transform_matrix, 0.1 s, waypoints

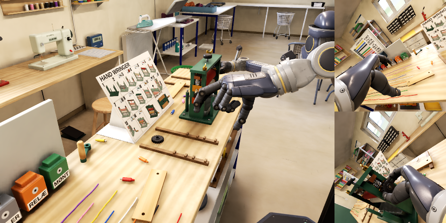R 486 -446 159, 28 96 -2, 96 -28 0, 38, tips 17 20 124, 23 72 125, 6 73 125, -10 43 56, -22 42 51. L 490 359 317, 42 0 -91, -91 0 -42, 86, tips 15 4 124, 24 -97 125, 6 -98 126, -10 -40 66, -21 -39 59. Base. Camera 523 888 600, 14 -87 -47, -99 -16 0
right matrix: 0.003 0.960 0.281 0.486 0.019 -0.281 0.959 -0.446 1.000 0.002 -0.019 0.159; gripper: 0.038; thumb: 0.017 0.020 0.124; index: 0.023 0.072 0.125; middle: 0.006 0.073 0.125; ring: -0.010 0.043 0.056; little: -0.022 0.042 0.051
left matrix: 0.003 -0.908 0.419 0.490 -1.000 -0.002 0.001 0.359 0.000 -0.419 -0.908 0.317; gripper: 0.086; thumb: 0.015 0.004 0.124; index: 0.024 -0.097 0.125; middle: 0.006 -0.098 0.126; ring: -0.010 -0.040 0.066; little: -0.021 -0.039 0.059
base: 0.000 0.000 0.000

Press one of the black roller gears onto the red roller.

right matrix: 0.002 0.960 0.280 0.485 0.020 -0.280 0.960 -0.450 1.000 0.003 -0.020 0.160; gripper: 0.023; thumb: 0.020 0.062 0.108; index: 0.021 0.053 0.120; middle: 0.006 0.051 0.117; ring: -0.010 0.043 0.055; little: -0.021 0.041 0.052
left matrix: -0.001 -0.909 0.417 0.490 -1.000 0.001 0.001 0.360 -0.001 -0.417 -0.909 0.317; gripper: 0.087; index: 0.023 -0.097 0.125; ring: -0.010 -0.040 0.065
